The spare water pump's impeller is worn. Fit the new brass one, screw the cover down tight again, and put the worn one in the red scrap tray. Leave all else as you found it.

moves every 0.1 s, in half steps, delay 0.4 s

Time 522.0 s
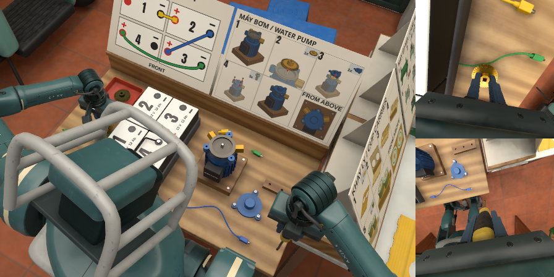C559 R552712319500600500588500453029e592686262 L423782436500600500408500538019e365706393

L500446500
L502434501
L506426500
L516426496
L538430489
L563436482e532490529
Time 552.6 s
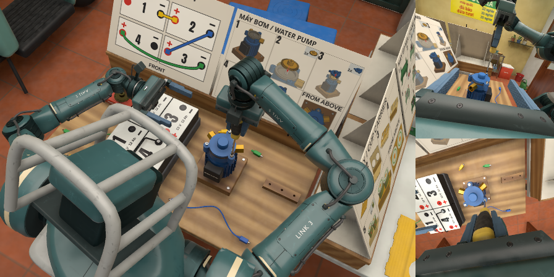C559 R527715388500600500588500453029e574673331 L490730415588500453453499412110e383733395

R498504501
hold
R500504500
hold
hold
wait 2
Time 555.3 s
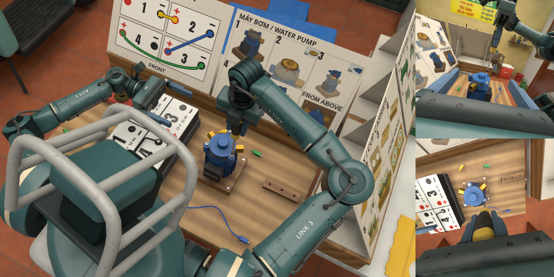C559 R527715388500600501588500453029e575673331 L490730415588500453453499412110e383733395

hold
hold
hold
hold
R500498500
hold
hold
hold
hold
hold
hold
R498500499
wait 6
R500500500
R500504500
R500506500
R500506500
R500504500
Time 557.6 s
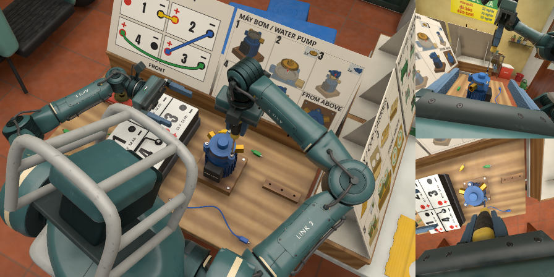C559 R527714388500600501588500453029e575673331 L490730415588500453453499412110e383733395

R500506500
hold
hold
R502500501
hold
hold
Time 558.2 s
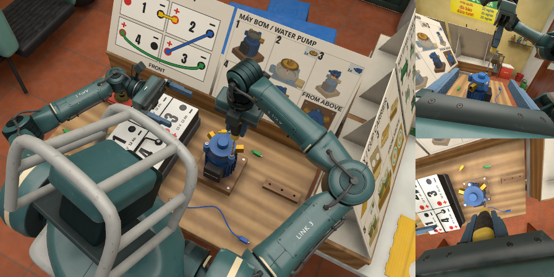C559 R527715388501600502588500453029e575673331 L490730415588500453453499412110e383733395

R500500500
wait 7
R500502500
hold
R500504500
R500504500500504500500
R500504500500510500500
R500504500500514500500
R500504500500516500500
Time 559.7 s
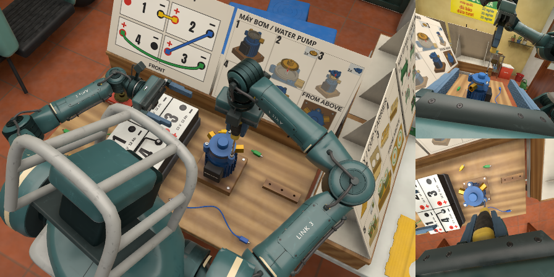C559 R527715388500600502588500453029e575673331 L490730415588500453453499412110e383733395

R500504500500518500500
R500504500500518500500
R500504500500516500500
R500502500500516500500
R502504501499516502500
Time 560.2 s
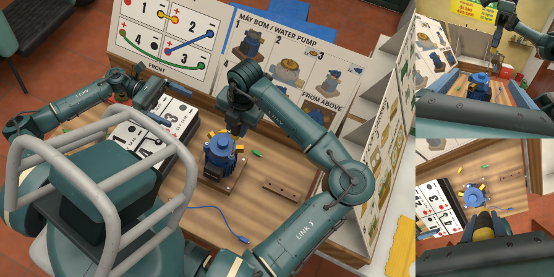C559 R527716388501600502582500442029e575673331 L490730415588500453453499412110e383733395

R502504501499516502500
R500504500500518500500
R500502500500518500500
R500500500500492500500
hold
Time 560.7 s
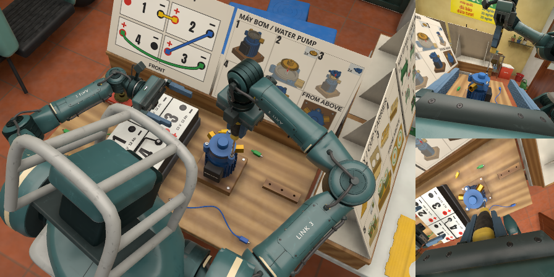C559 R527716388500600501573501432029e575673330 L490730415588500453453499412110e383733395

hold
hold
hold
hold
R500502500
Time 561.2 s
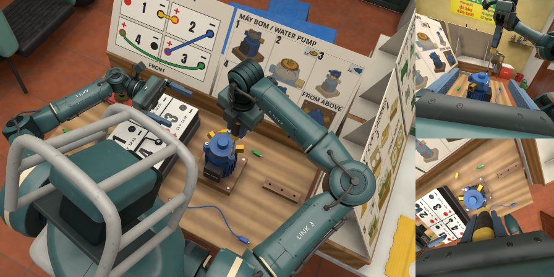C559 R527716388500600502572501431029e575673330 L490730415588500453453499412110e383733395

R500504500
hold
hold
R500506500
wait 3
R500504500
hold
hold
R500506500
hold
R500508500
hold
R500510500500508500500
R502510501499522502500
R502510501499534502500
R499508502498538499500
R499508502498536499500
R500510500500536500500
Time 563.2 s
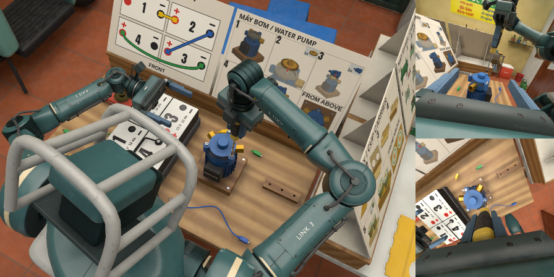C559 R527716387501600502570501428029e575673330 L490730415588500453453499412110e383733395

R502510501499538502500
R502508501499538502500
R500510500500538500500
R500510500500536500500
R500508500500536500500
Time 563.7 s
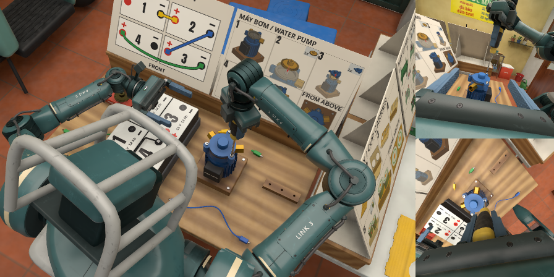C559 R527716388501600501539501408029e575672330 L490730415588500453453499412110e383733395

R502508499499538502500
R502510499499538502500
R499510502498536499500
R499510502498536499500
R499508502498538499500
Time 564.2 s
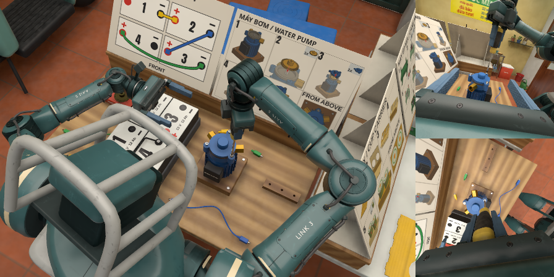C559 R527716388501600501510501400029e574671330 L490730415588500453453499412110e383733395

R502510499499538502500
R500510500500536500500
R501508498500536500500
R499508502498538499500
R501510502498538501500
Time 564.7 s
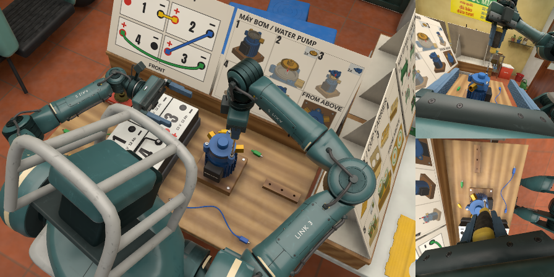C559 R527716388501600500473501404029e574669330 L490730415588500453453499412110e383733395

R502510499499536502500
R501510498500536500500
R501508498500538500500
R499510502498538499500
R499510502498536499500
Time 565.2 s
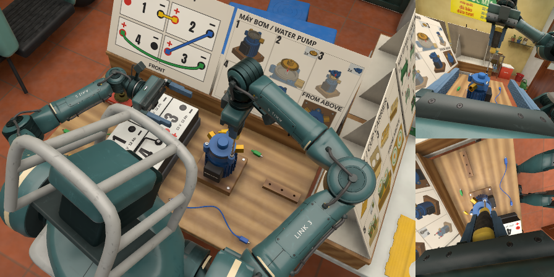C559 R527716388501600500446500416029e574668330 L490730415588500453453499412110e383733395

R501510498500536500500
R502510499499538502500
R502508499499538502500
R499508502498536499500
R500510500498536499500
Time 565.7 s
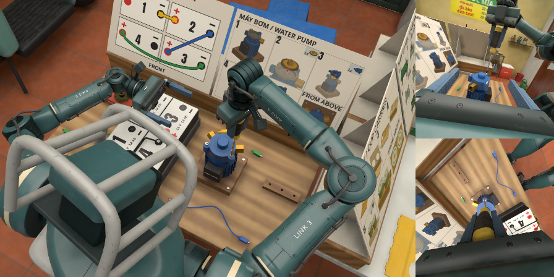C559 R527716388501600500421500438029e573667329 L490730415588500453453499412110e383733395

R499510502498538499500
R502510499499538502500
R502510499499538502500
R501510498500536500500
R500508500498536499500
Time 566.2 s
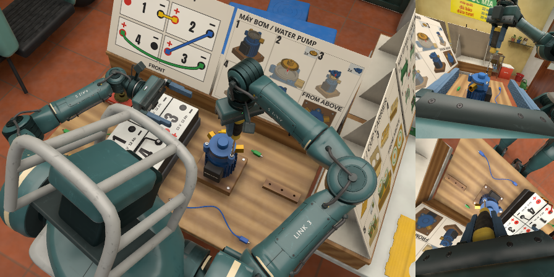C559 R527716388500600500405500468029e573666329 L490730415588500453453499412110e383733395

R500510500498536499500
R502510501498538501500
R499510502498538499500
R499510502498538499500
R501510498500536500500
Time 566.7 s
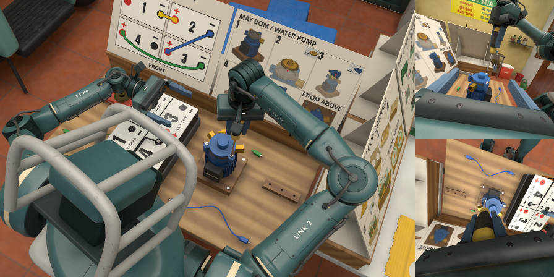C559 R527716387500600500400500504029e573664328 L490730415588500453453499412110e383733395

R502510499499536502500
R502508499499536502500
R499510502498538499500
R500510500498538499500
R499510502498538499500
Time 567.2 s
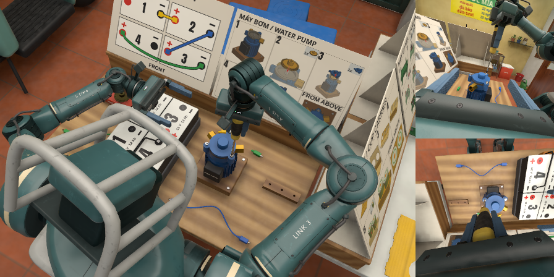C559 R527716387499600500406499534029e572663328 L490730415588500453453499412110e383733395

R501510498500536500500
R501510498500536500500
R502510499499536502500
R501508502498538501500
R499510502498538499500
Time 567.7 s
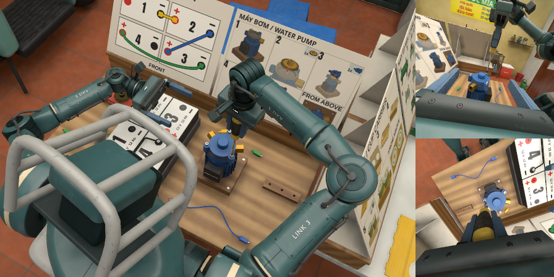C559 R527716387499600499423500564029e572662327 L490730415588500453453499412110e383733395

R499510502498536499500
R501510498500536500500
R501510498500538500500
R501510498500538500500
R501510502498536501500
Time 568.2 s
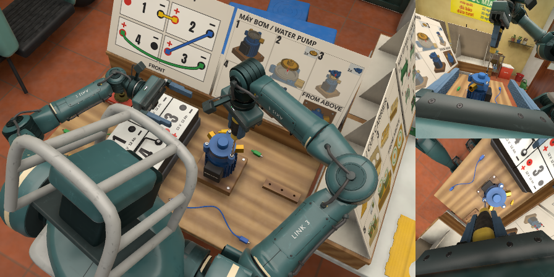C559 R527716387499600500448500585029e571660326 L490730415588500453453499412110e383733395

R501510502498536501500
R499510502498536499500
R501510498500538500500
R501508498500538500500
R502510499499536502500
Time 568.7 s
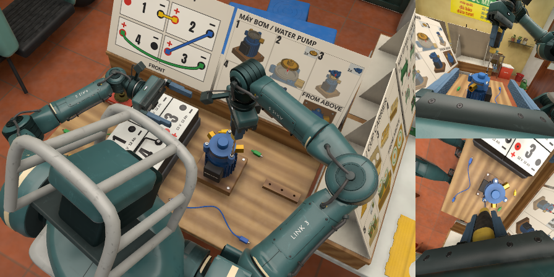C559 R527716387498600500482500598029e571658326 L490730415588500453453499412110e383733395

R499510502498536499500
R499510502498538499500
R499510502498538499500
R502510499499536502500
R500508500500536500500
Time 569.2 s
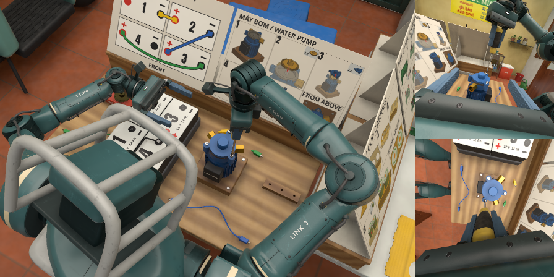C559 R527716387498600501512499599029e570656325 L490730415588500453453499412110e383733395

R501510498500538500500
R499510502498538499500
R502504499499526502500
R502498499499508502500
R501498498500496500500
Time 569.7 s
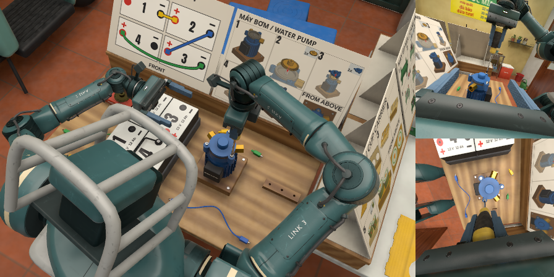C559 R527716387498600501544500590029e569654324 L490730415588500453453499412110e383733395

R499498502498492499500
R499498502498492499500
R501496498500496500500
R501494498
R500494500
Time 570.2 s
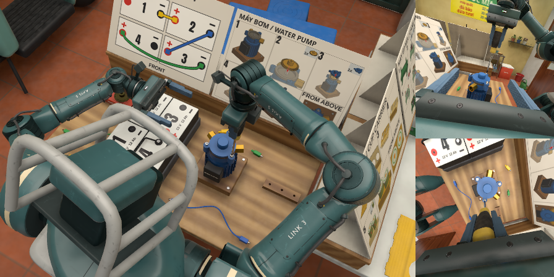C559 R527716387498600501555500584029e569653324 L490730415588500453453499412110e383733395

R500496500
R500498500
hold
hold
hold
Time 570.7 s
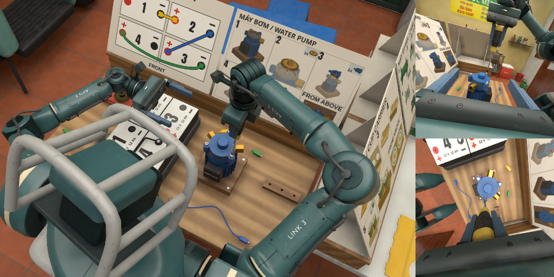C559 R527715387498600501553500585029e568653324 L490730415588500453453499412110e383733395

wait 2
R499500498501500498500
R499500498501480498500
R500498500500444500500
R499500502498416499500
R502500501500410500500
R500500500500408500500
R500500500500408500500
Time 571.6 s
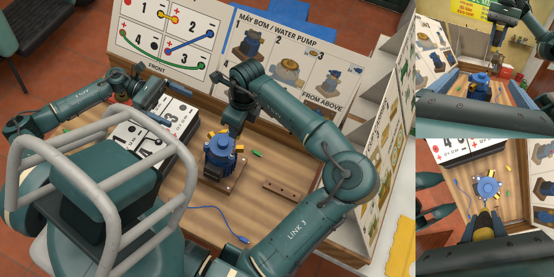C559 R527714387499600501548499588029e568653324 L490730415588500453453499412110e383733395

R498500499501408498500
R498500499501408498500
R500500500500408500500
R502500501500406500500e505514505
R500500500500406500500
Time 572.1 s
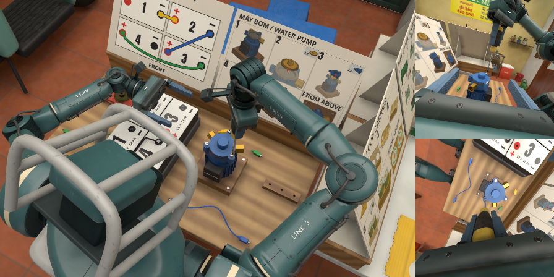C559 R527714387499600499462500592029e572660327 L490730415588500453453499412110e383733395

R500500500500408500500
R501500498500408500500
R500500500500408500500
R502500501500408500500
R500500500500408500500
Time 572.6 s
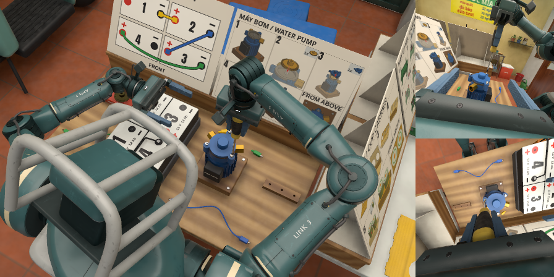C559 R527714387500600499408500539029e573664328 L490730415588500453453499412110e383733395

R500500500500408500500e501508502
R500500500500408500500
R500498500500406500500
R500500500500406500500
R500500500500408500500
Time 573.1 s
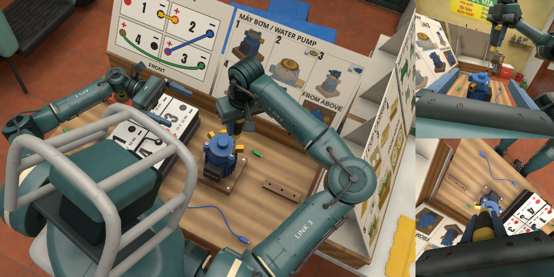C559 R527715387501600499414500449029e574669330 L490730415588500453453499412110e383733394

R500500500500408500500
R498500499501408498500
R498500499501408498500
R500498500500408500500e501506502
R500500500500408500500
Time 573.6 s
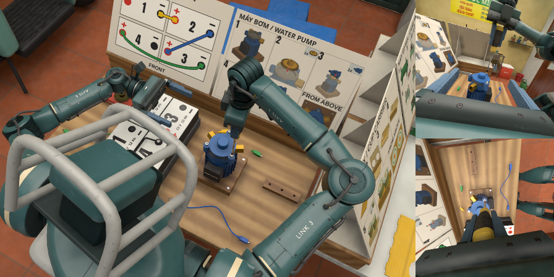C559 R527714387501600500473500404029e574672331 L490730415588500453453499412110e383733395

R500500500500408500500
R499500502498406499500
R499500502498428499500
R500500500500466500500
R500500500500490500500
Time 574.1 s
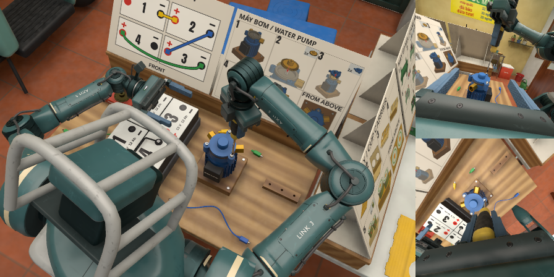C559 R527714387501600502555501416029e575675331 L490730415588500453453499412110e383733394

hold
hold
hold
hold
hold
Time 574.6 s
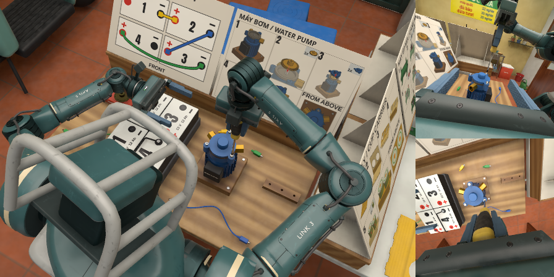C559 R527714387500600501588500453029e575677332 L490730415588500453453499412110e383733394

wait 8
R499498502
hold
hold
R500500500
hold
hold
hold
hold
hold
hold
R502502501
R502504501
R500504500
R500504500
R500506500
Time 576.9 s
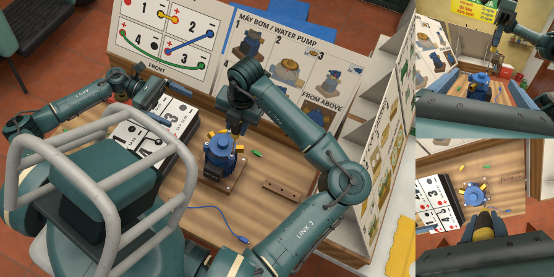C559 R527715388500600501588500453029e575677332 L490730415588500453453499412110e383733394

R500506500
R500506500
hold
hold
hold
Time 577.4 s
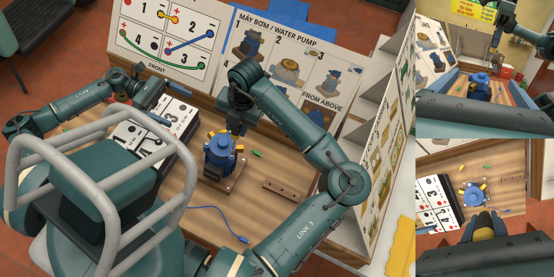C559 R527716388500600501588500453029e575678332 L490730415588500453453499412110e383733394

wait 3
R500506500
R500508500
hold
R500508500500512500500
R500510500500536500500
R500508500500552500500
R500508500500558500500
R500508500500560500500
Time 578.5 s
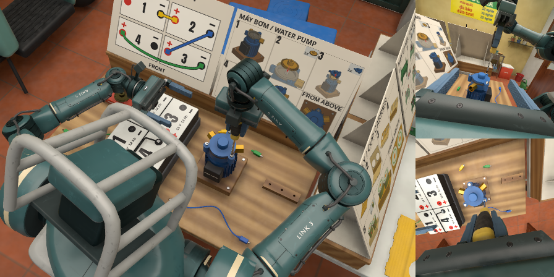C559 R527716388501600501588500453029e575678332 L490730415588500453453499412110e383733394

R500508500500560500500
R500508500500560500500
R500508500500560500500
R504508501499560502500
R504508501499560502500
